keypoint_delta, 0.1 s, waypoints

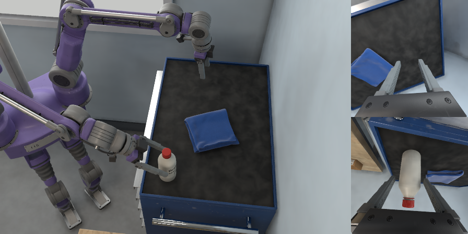R -41 1044 618, 76 64 -1, 2 0 100, 80. L 108 983 986, 13 98 14, 32 -17 93, 50. Camera 1134, 0 79 61, 100 0 0

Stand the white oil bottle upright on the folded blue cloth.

R525521499 L500500499501500500500500500
